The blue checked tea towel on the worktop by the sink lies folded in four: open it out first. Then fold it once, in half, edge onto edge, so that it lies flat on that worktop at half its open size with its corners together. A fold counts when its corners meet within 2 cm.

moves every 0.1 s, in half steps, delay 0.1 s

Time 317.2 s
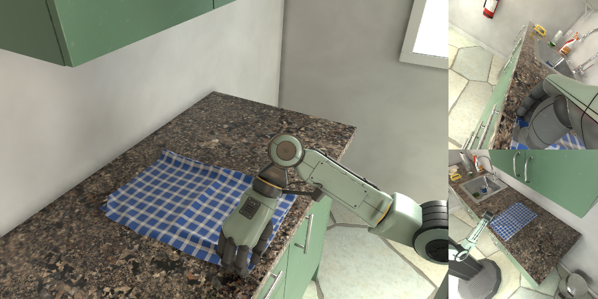C535 R506661378497600497429495429022t520537648i527579650m505577650r484573645e599636373

R480472507504522495500t500486500i500512500m500513500r500515500
R477478509504526492500t500491500r500510499
R473480510505526494500
R474484509506522495500r500502500
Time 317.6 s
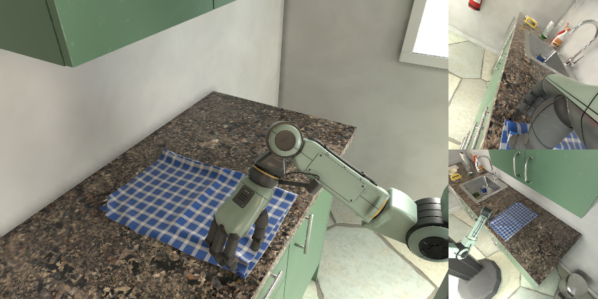C535 R503655380500600499420499440052t520521649i527592650m505592650r484591646e596634374

R480486507505518496500
R486490505502514496500
R491492504502510499500
R495496504502506499500
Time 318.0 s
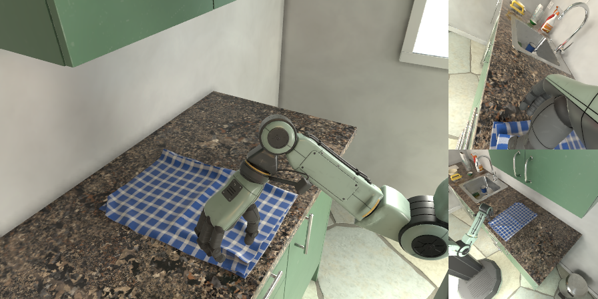C535 R498651382504600502412504452055t520519649i527593650m505593650r484593646e592632374

hold
hold
R502494503500506503500t500499500i500501500m500501500r500501500
R508488507501514504500t500496500i500504500m500505500r500505500
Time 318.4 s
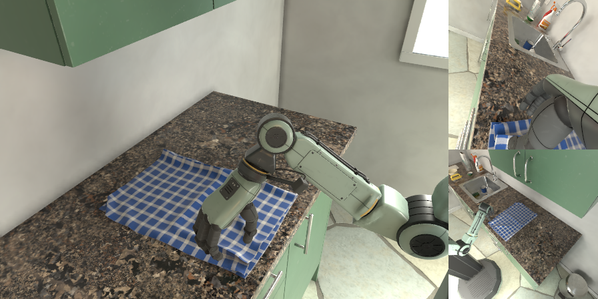C535 R497651382505600502411505455055t520519649i527593650m505593650r484593646e591632373

R511482512499524506500t500492500i500508500m500508500r500508500
R512476513498530507500t500490500i500510500m500510500r500510500
R513474515499532506500t500489500i500511500m500511500r500511500
R515474514499532506500t500489500i500511500m500511500r500511500
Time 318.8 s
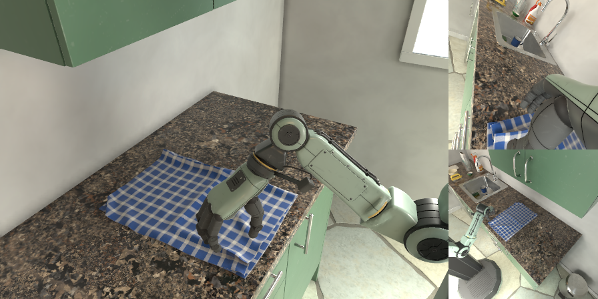C535 R499647384501600501405501470069t519512649i527600650m505600650r484601646e595634372

R515474514500532507500t500489500i500510500m500510500r500510500
R516476515500534507500
R516474515499534506500
R517474517499532506500i500501500
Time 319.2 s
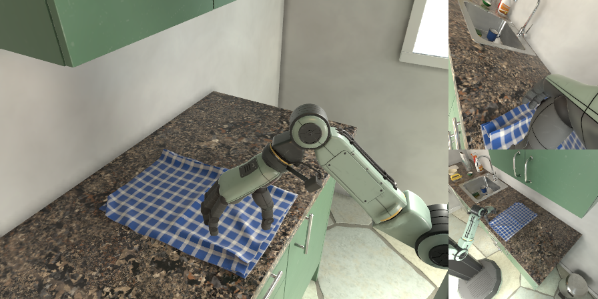C535 R502641388495600501400495496095t519499649i527613650m505613650r484613646e600636370

R519476519500532507500t500496500i500504500m500504500r500504500
R520478517502532506500t500493500i500508500m500508500r500508500
R522478516501532504500t500491499i500506501m500510500r500509500
R521478515504532505500t500493499i500504500m500509500r500509500
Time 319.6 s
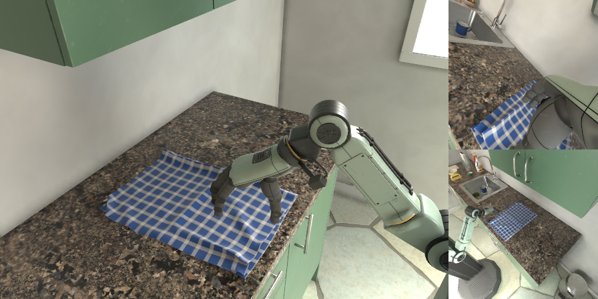C535 R506636392491600502403490521104t519494649i527618650m505617650r484618646e604638368

R522478516505532504500t500496499i500504499m500505500
R522478516504532505500
R523480518504532505500
R526480518504534502500
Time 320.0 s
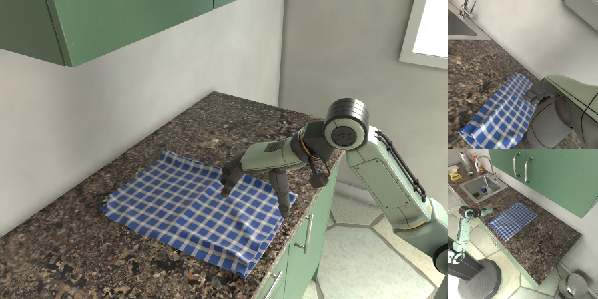C535 R511631396487599507412486544115t519487648i527624649m505626650r483627646e606638366

R525478517504534502500
R525478517504532505500
R525480517504532505500
R526480518504532502500
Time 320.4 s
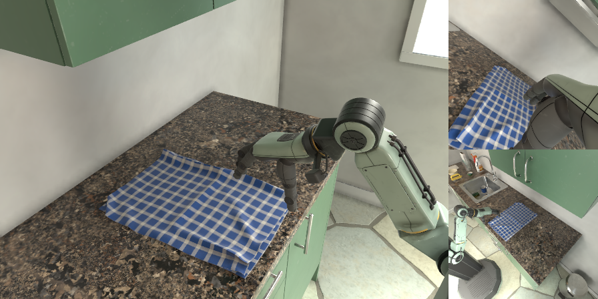C535 R517626400486598512426482565115t519487647i527625649m505626650r484627646e607639364

R522482516504528502500
R515486514502522503500
R511490509501516502500
R509492506502512499500
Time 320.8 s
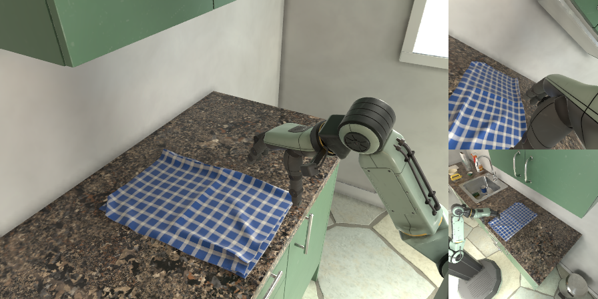C535 R521622404486598517443478579115t519487648i527625649m505626650r484627646e605638363

hold
hold
hold
hold
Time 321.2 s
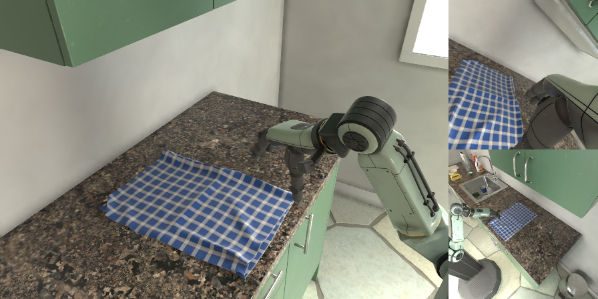C535 R523621404488597519447478582115t519487648i527625649m505626650r484627646e604638363

hold
hold
hold
hold
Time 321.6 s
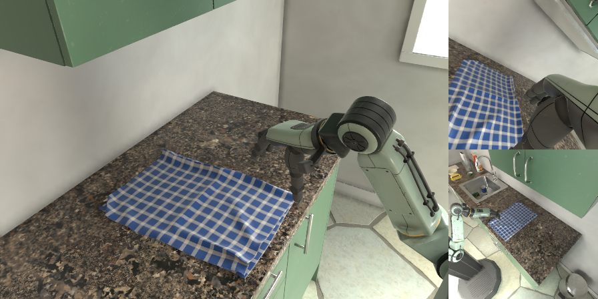C535 R523621404488597519447478582115t519487648i527625649m505626650r484627646e604638363

hold
hold
hold
hold
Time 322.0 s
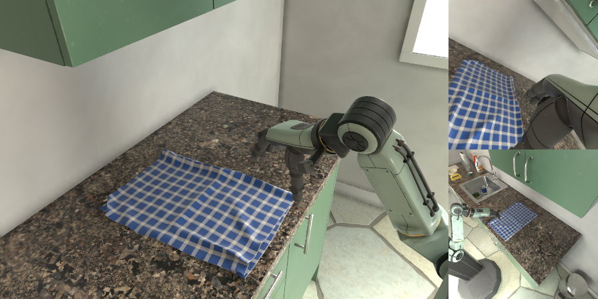C535 R523621404488597519447478582115t519487648i527625649m505626650r484627646e604638363

done
